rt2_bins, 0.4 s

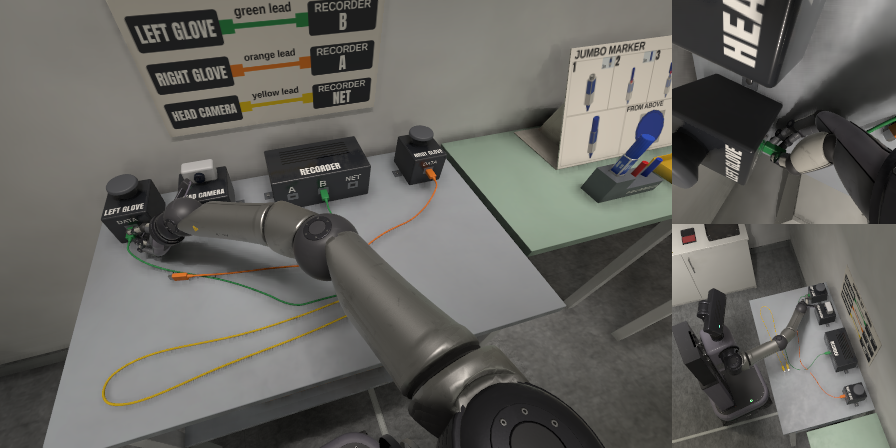R 685 169 45, 64 77 -6, -8 -1 -100, 3, tips 9 32 104, 22 47 105, 6 48 106, -8 36 47. Base. Head -26 50. Camera 122 -35 568, 58 -29 -76, -44 -90 0

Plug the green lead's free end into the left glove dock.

0 128 127 129 128 128 128 255 123 109 136 131 140 132 129 139 133 128 128 128 128 128 128 128 128
